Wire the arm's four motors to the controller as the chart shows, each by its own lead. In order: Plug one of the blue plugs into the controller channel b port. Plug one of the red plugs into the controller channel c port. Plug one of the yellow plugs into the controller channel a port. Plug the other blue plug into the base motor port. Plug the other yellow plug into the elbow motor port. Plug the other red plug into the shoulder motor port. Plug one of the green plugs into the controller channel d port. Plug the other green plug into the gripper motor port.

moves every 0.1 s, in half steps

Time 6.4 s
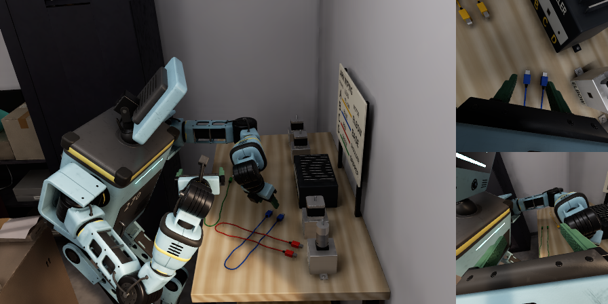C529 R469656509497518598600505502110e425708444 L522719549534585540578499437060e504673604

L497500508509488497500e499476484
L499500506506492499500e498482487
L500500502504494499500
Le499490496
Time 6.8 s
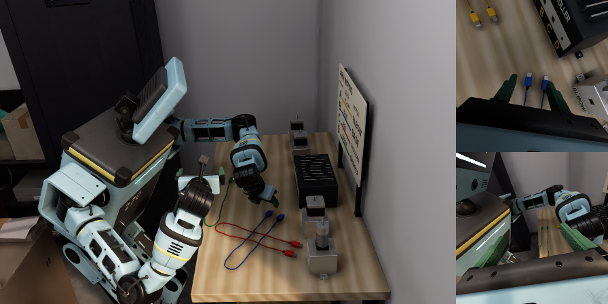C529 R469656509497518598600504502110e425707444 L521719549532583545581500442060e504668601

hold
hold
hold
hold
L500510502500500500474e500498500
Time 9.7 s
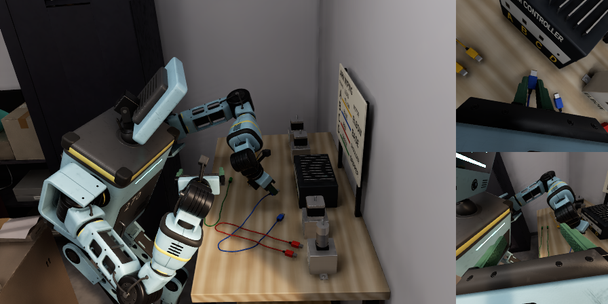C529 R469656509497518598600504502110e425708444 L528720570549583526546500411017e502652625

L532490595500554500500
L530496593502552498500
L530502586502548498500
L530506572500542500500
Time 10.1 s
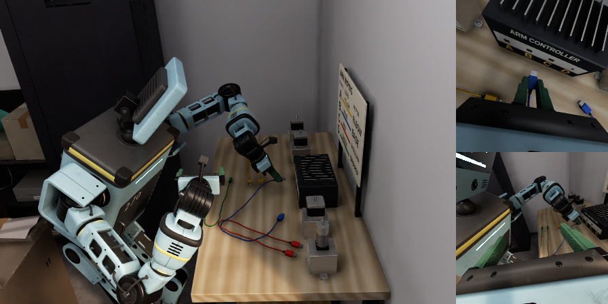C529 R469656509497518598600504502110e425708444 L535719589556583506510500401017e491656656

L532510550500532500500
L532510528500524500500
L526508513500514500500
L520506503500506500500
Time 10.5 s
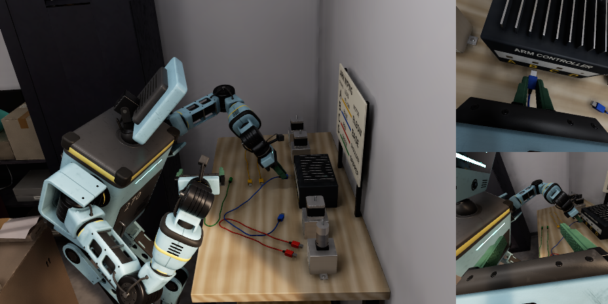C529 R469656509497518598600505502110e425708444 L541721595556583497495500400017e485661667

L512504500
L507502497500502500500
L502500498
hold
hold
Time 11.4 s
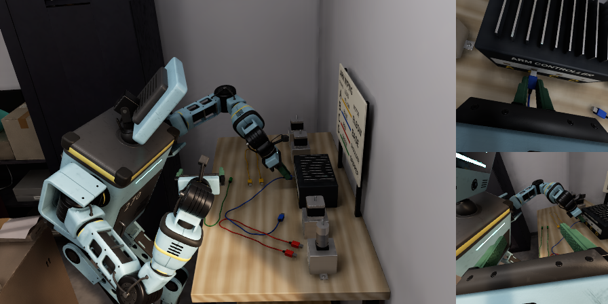C529 R469656509497518598600505502110e425708444 L545722594554584497495500400017e486660665

L518500499500500498500
L521500498
L523500498e506494491
L523500498499500496500e506496491
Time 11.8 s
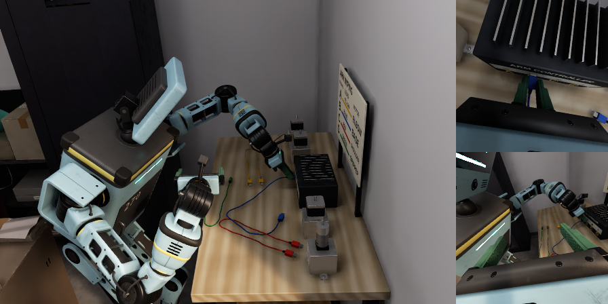C529 R469656509497518598600504502110e425708444 L547722594554584498495501400017e487660663

L523502498e503498496
L516502499499500494500
hold
hold
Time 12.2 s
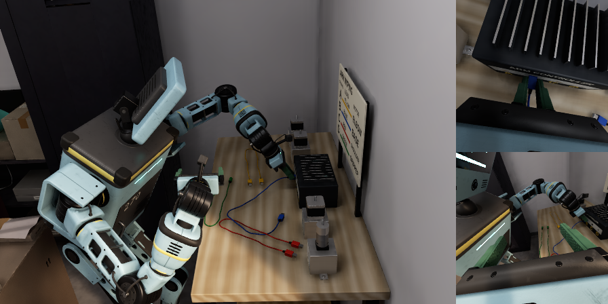C529 R469656509497518598600504502110e425708444 L548722594555583498495501400017e487660663

hold
L508500499
L500500500500500500500
L498500500
L498500500500500500517
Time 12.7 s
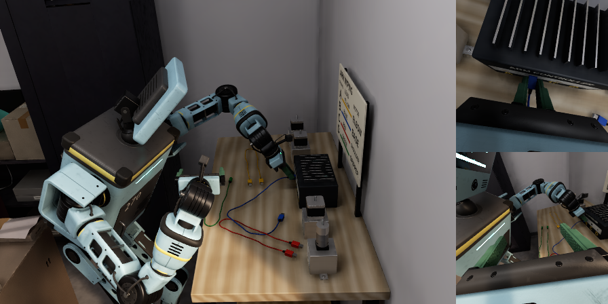C529 R469656509497518598600505502110e425708444 L548722594555583498496501400017e487660663

L498500500
hold
hold
hold
hold
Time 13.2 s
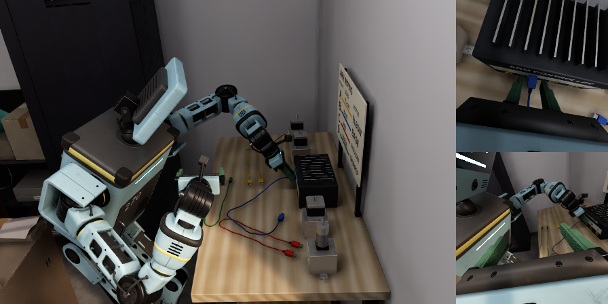C529 R469656509497518598600505502110e425708444 L548722594555583498496501400034e487660663

L487492502
L475484502500502500500
L458476499500506500500
L443470490500508500526
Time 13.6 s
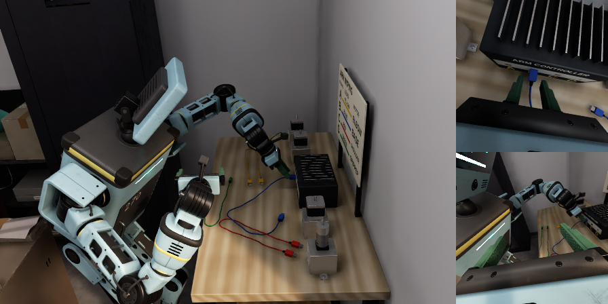C529 R469656509497518598600505502110e425708444 L543719594555583497493501400034e485659666

L434470462500508500500
L431476431500510500500e522474467
L437486406500512500500e539464438
L446494391500512500500e550462413
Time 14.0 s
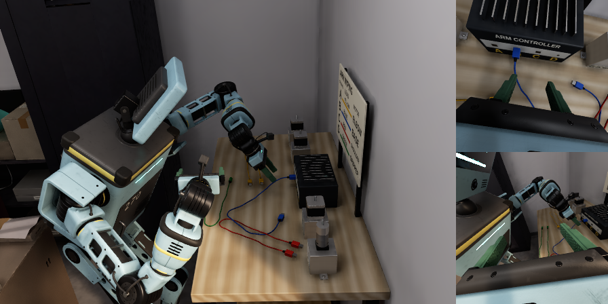C529 R469656509497518598600504502110e425708444 L528713581555583492486500401060e488655660

L458498383500512500500e552470398
L468500381500512500500e548478389
L485504378500512500500e540484385
L499506376498512500500e531490384
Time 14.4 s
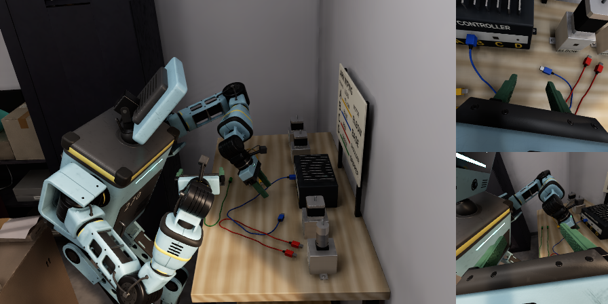C529 R469656509497518598600505502110e425708444 L521713555555583488477501403060e499649636

L517508379498512502500e523502392
L533508382498512502500e516508397
L544510386498512500500
L550512389498512500500
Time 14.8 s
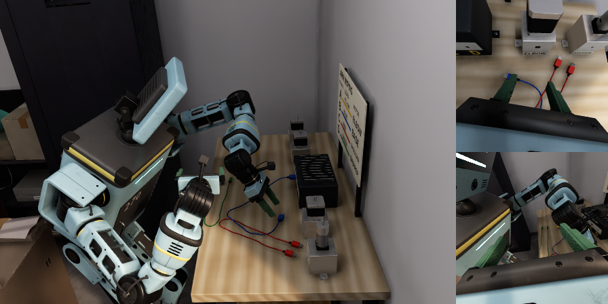C529 R469656509497518598600504502110e425708444 L527715529553583483469500405060e502650612

L548516403500510500500
L544518420498508498500
L537522441498508498500
L529522462
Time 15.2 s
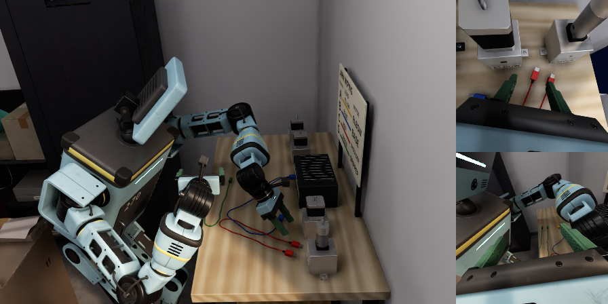C529 R469656509497518598600505502110e425708444 L536719511552583480463500407060e502657596

L520516477498504500500
L514512488
L509506495
L505504497
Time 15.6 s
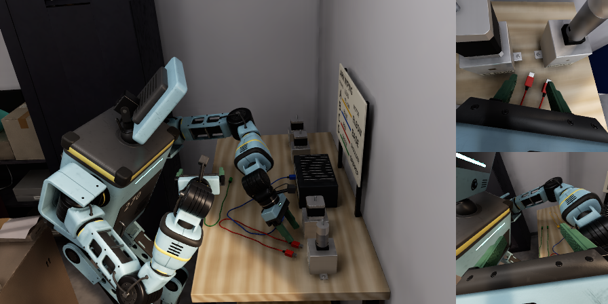C529 R469656509497518598600505502110e425708444 L539722507551583478461500408060e501659593

L502502498
hold
hold
L502506502500496500480
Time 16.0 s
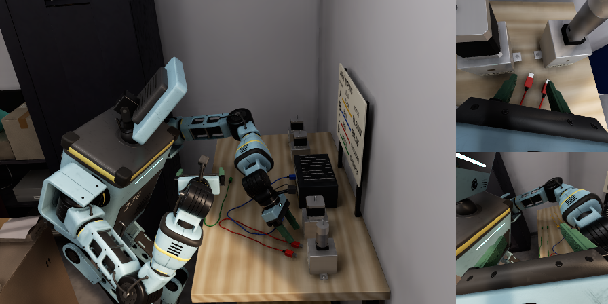C529 R469656509497518598600504502110e425708444 L539722507552583478462500408060e501660593

L504514503500490500500e498502487
L504522501500484500500e495504481
L504526499500482500500
L504528501500486498500
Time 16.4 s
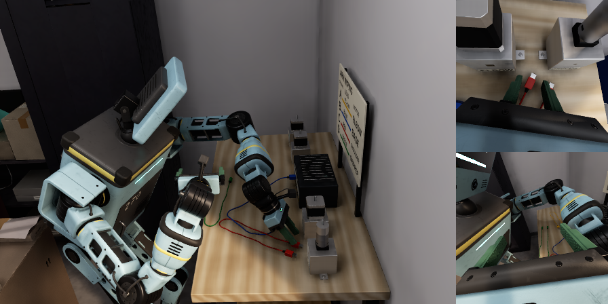C529 R469656509497518598600504502110e425707444 L540727507554583484473500404040e501661589

L502534502502492500500
L500526500500496500500
L500518500
L500510500
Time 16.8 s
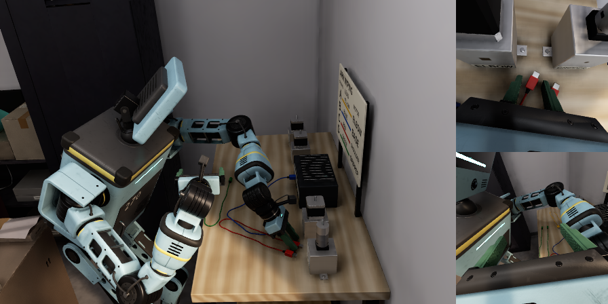C529 R469656509497518598600505502110e425708444 L540733507555583486475500403040e500664588

hold
hold
L500500500500500500460
hold
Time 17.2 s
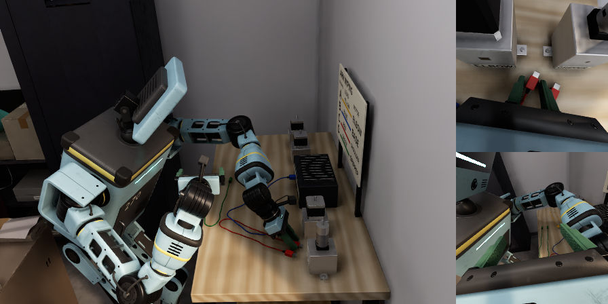C529 R469656509497518598600504502110e425708444 L540733507555583486475500403023e500665588

hold
hold
hold
hold
L498486502
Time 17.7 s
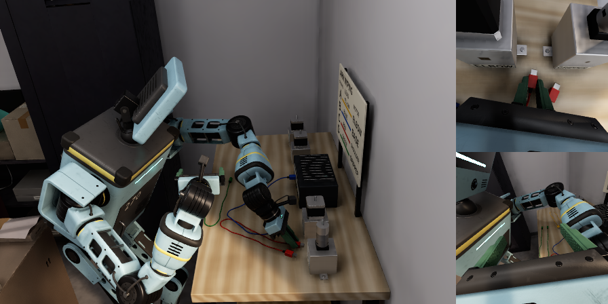C529 R469656509497518598600505502110e425708444 L540733508555583486475500403017e500665588

L495470503500498500500
L494446511500496500500
L492432525500496500500
L483438560500494500500
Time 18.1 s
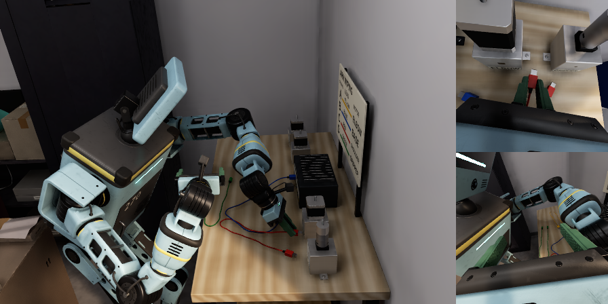C529 R469656508497518598600504502110e425708444 L539720512555582487478500403017e501659591

L479454598502490500500e507452589
L479472620502490500500e505464609
L480486628502492502500e500476616
L483496633502492500500e493486621
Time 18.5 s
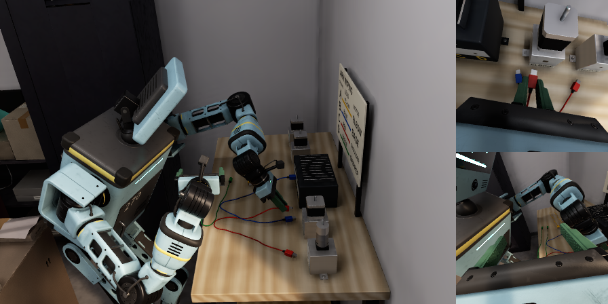C529 R469656509497518598600504502110e425708444 L534715538556583491484500401017e502651614

L487498634500490500500e485496619
L493502633500490500500e477502622
L499506632502490500500
L503512622502492502500
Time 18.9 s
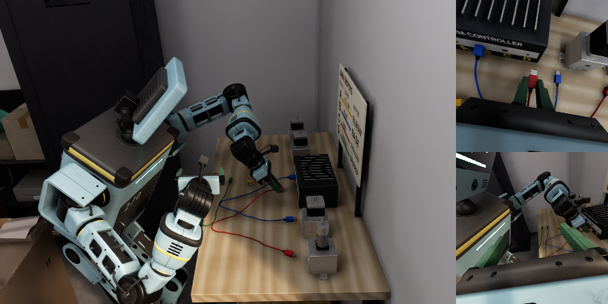C529 R469656509497518598600504502110e425708444 L533716566556583495491500400017e498651640

L510514607502492502500
L521520575500494500500e474520558
L531526542e487514526
L529522517500498500500
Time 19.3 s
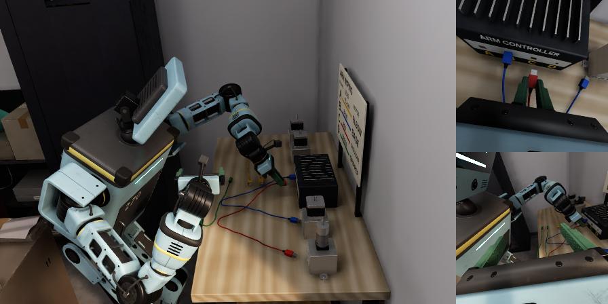C529 R469656509497518598600504502110e425708444 L538720580556583496494500400017e492656655

L519514505
L510508500
L506504499
hold
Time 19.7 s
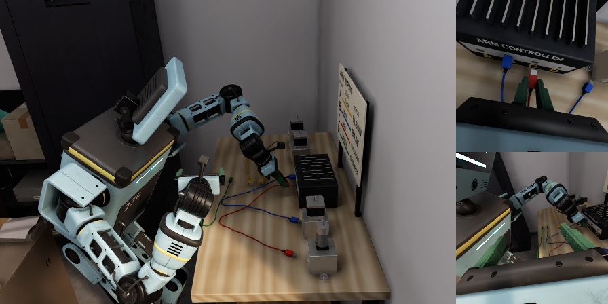C529 R469656509497518598600505502110e425708444 L540722580556583497495500400017e493657654

hold
L500500500
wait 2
L508502501502498500500
L516504501
L518502499
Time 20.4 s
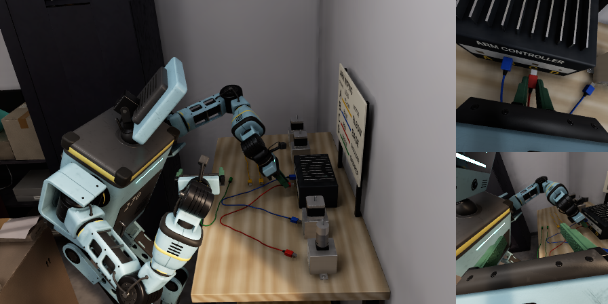C529 R469656509497518598600504502110e425708444 L542722580556583498495500400017e493657653

L516500499
L516500501500500498500
L516500501
L514500498
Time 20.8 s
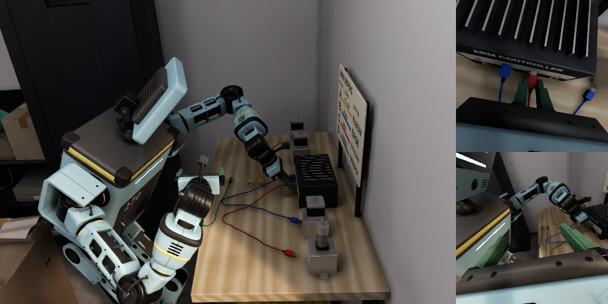C529 R469656509497518598600504502110e425708444 L545722580556583498495501400017e494657653

L518500499
L520502500498500498500
L520502500499500496500
L520502500499500494500
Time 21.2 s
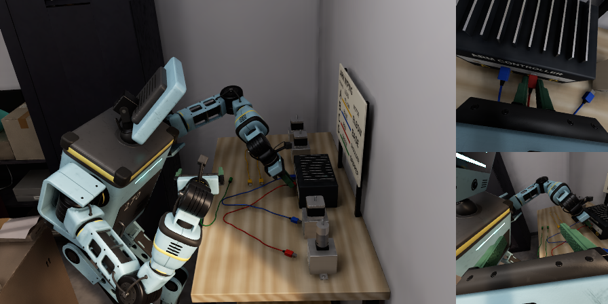C529 R469656509497518598600504502110e425708444 L547722580556583498496500400017e494658652

hold
hold
L512502500501500496500
hold
hold
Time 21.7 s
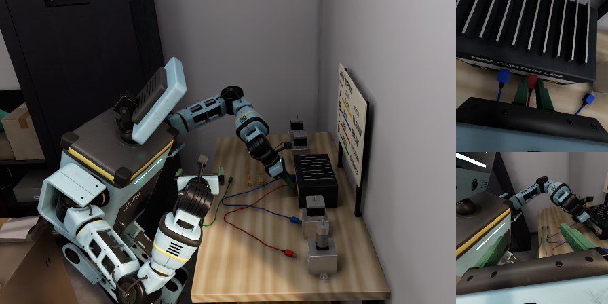C529 R469656509497518598600504502110e425708444 L547722580557582498496501400017e494658652

L506500501
L500500500500500500500
L498498500
L496500499500500500517
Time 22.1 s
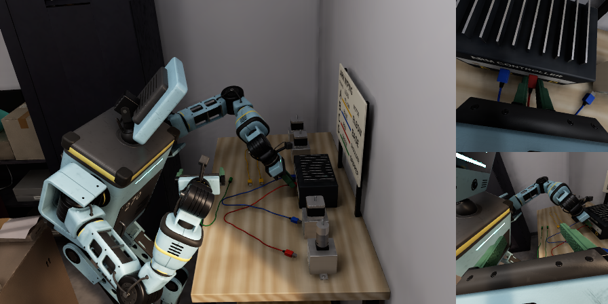C529 R469656509497518598600505502110e425708444 L547722580557582498496501400017e494658652

hold
hold
hold
hold
hold
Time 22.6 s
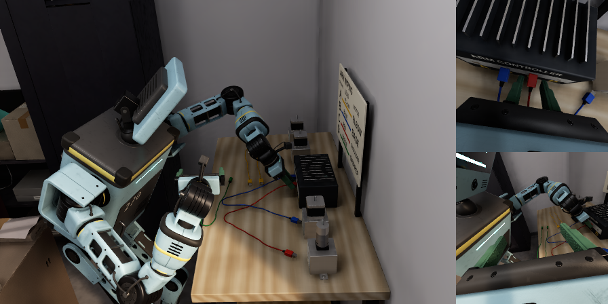C529 R469656509497518598600505502110e425708444 L547722580557582498496501400034e494658652

L494492501500506500500
L488484500500512500500e489490516
L479474502500522500500e481490527
L473470505500532500526e470492545
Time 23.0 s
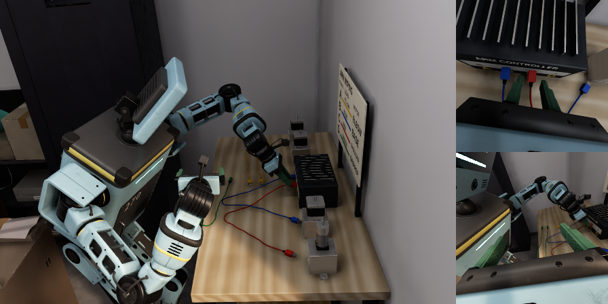C529 R469656509497518598600505502110e425708444 L543718580556582491483501401034e492656656

L469470513500540500500
L466476518500548502500
L467484525500552502500
L470490531500554500500
